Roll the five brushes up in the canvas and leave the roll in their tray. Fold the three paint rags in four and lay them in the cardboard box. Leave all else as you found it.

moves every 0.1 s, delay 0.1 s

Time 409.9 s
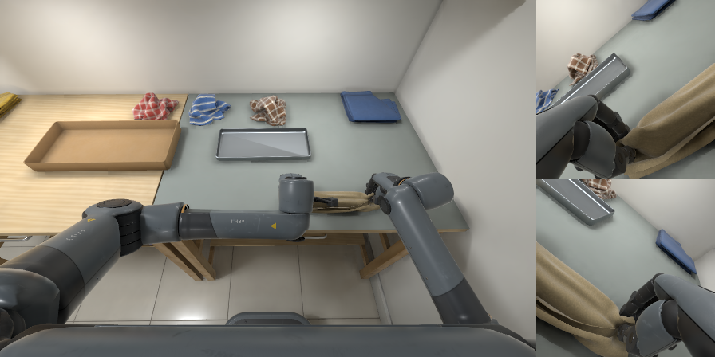C554 R582652339501600497498503600000t517545620i525559625m506552622r486543557e590613228 L518650338500600499499499400000t519455621i525438625m506442624r486457557e430597292 E500554

R500494500 L499494500
R500494500 L499495500
R500494500i498479491m500488493 L500495500
R500494500t504527485 L500495500
R500494500 L500494501
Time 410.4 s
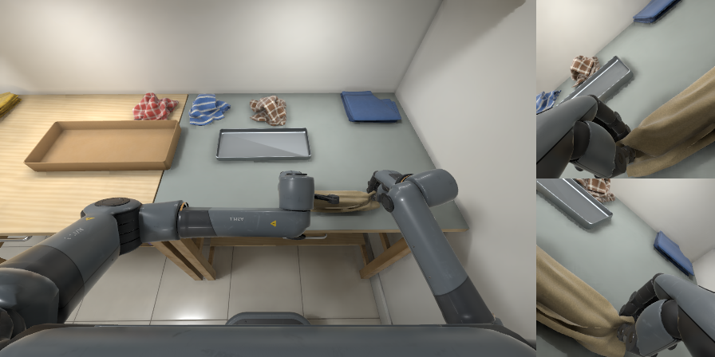C554 R582649339501600497498503600000t517545621i525559625m506552622r486543557e591613228 L518647338500600499499499400000t519455621i525438625m506442624r486457557e430597292 E500554

R500494500 L499495501
R500494500 L500495500
R500495500 L500494499e499496504
R500495500 L500494500
L499496500
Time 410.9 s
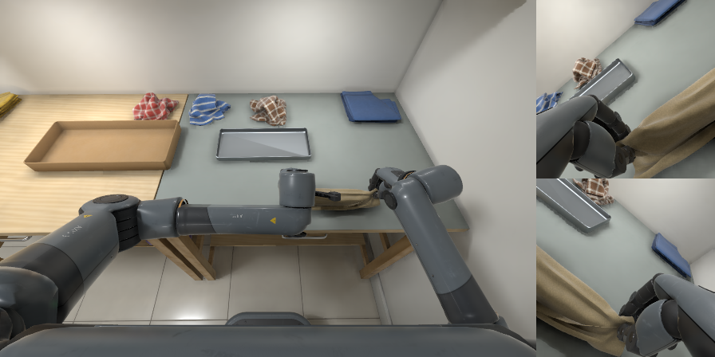C554 R582646339501600497498503600000t517545621i525559625m506552622r486543557e591613229 L518644338500600499499499400000t519455621i525438625m506442624r486457557e430595293 E500554

hold
L500500500
hold
hold
hold
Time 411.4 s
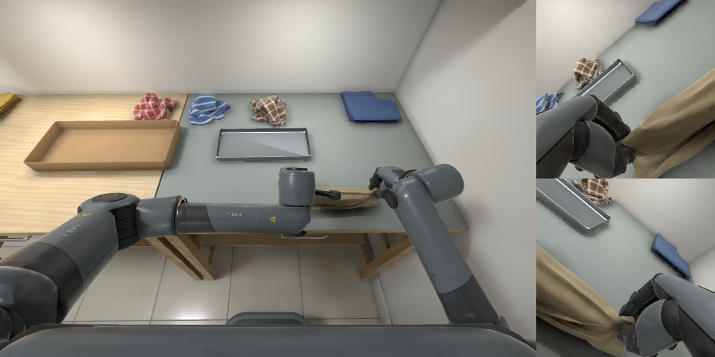C554 R582645339501600497498503600000t517545621i525559625m506552622r486543557e591613229 L518643338500600499499499400000t519455621i525438625m506442624r486457557e429595294 E500554

hold
hold
hold
hold
hold
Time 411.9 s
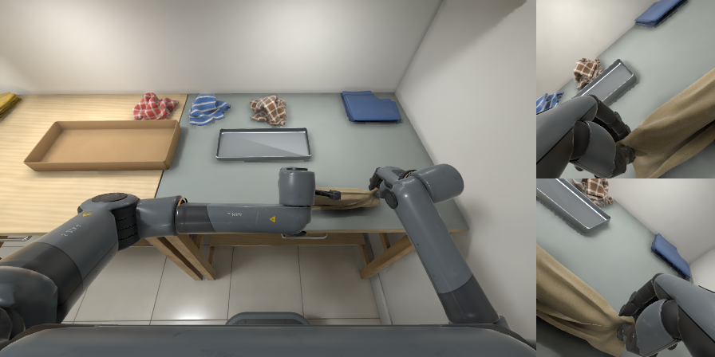C554 R582645339501600497498503600000t517545621i525559625m506552622r486543557e591613229 L518643338500600499499499400000t519455621i525438625m506442624r486457557e429595294 E500554

hold
hold
hold
hold
hold
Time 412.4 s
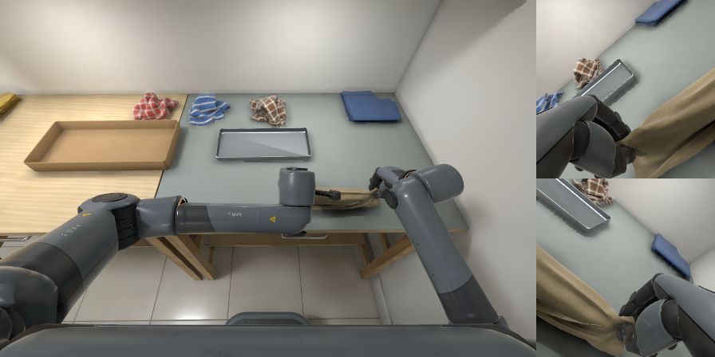C554 R582645339501600497498503600000t517545621i525559625m506552622r486543557e591613229 L518643338500600499499499400000t519455621i525438625m506442624r486457557e429595294 E500554

hold
hold
hold
hold
hold
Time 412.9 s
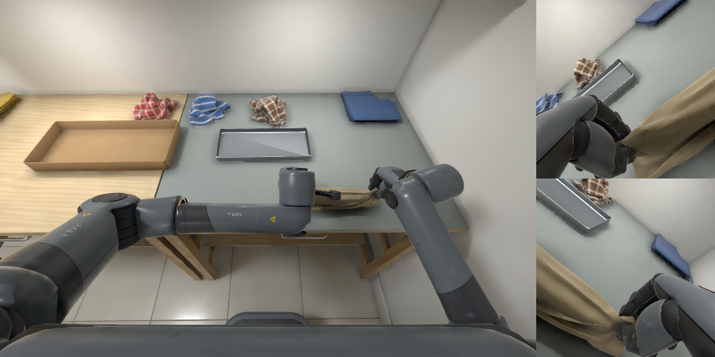C554 R582645339501600497498503600000t518545621i525559625m506552622r486543557e591613229 L518643338500600499499499400000t519455621i525438625m506442624r486457557e429595294 E500554

hold
hold
hold
hold
hold
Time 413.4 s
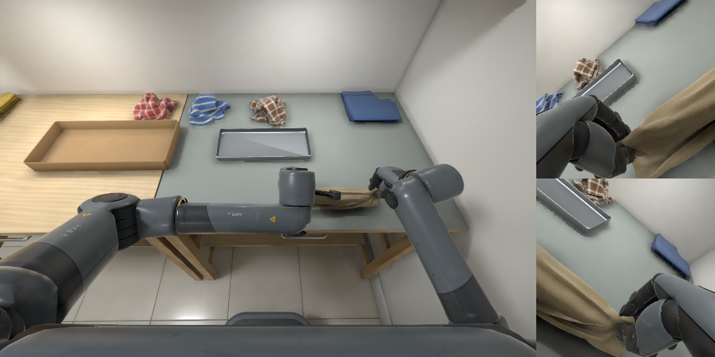C554 R582645339501600497498503600000t518545621i525559625m506552622r486543557e591613229 L518643338500600499499499400000t519455621i525438625m506442624r486457557e429595294 E500554

hold
hold
hold
R495495505501500500500 L496495505501500500500
R491490510502500500500 L492490510502500500500
